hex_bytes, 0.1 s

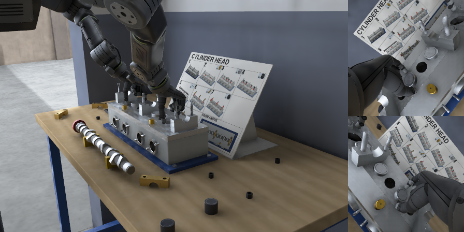R -20 327 1029, 0 100 0, 69 0 72, 29, tips 13 10 104, 13 67 106, 6 36 60, -8 34 52, -18 33 47. L -148 328 1238, 0 100 1, -96 0 -28, 28, tips 13 -11 105, 13 -67 105, 5 -36 60, -9 -34 52, -19 -33 47. Base. Camera 442, -1 30 95, 100 3 0

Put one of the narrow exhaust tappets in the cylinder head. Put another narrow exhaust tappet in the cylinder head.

7EE7DB76A8008008009F88037EA8017FC81C7F18008008008008008007FC8038107EB7D27958008008009FE7FF81A8008017E5800800800800800800800800800800800800800
